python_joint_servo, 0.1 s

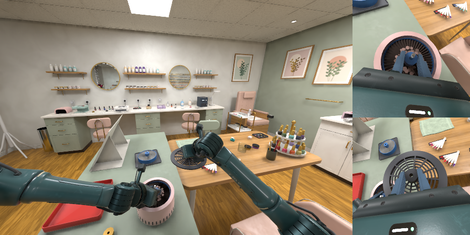R joints 56 18 -42 102 -153 86 34, 602 -67 234, 74 22 -64, 27 -96 -1, 30. L joints 96 38 -121 113 -155 43 87, 535 87 92, 69 -33 -65, -43 -90 0, 30. Torso joints 376. Base. Head -1 16. Camera 123 -1 550, 96 -1 -28, -2 -100 0
right.servo_j([0.977, 0.321, -0.733, 1.780, -2.668, 1.495, 0.591])
right.gripper.move(0.030)
left.servo_j([1.668, 0.667, -2.107, 1.968, -2.706, 0.748, 1.525])
left.gripper.move(0.030)
torso.move(0.376)
base.move(0.000, 0.000, 0.000)
head.move(-0.015, 0.286)

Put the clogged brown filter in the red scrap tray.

right.servo_j([0.972, 0.322, -0.735, 1.780, -2.672, 1.489, 0.592])
right.gripper.move(0.000)
left.servo_j([1.760, 0.682, -2.100, 2.007, -2.588, 0.757, 1.468])
left.gripper.move(0.000)
torso.move(0.379)
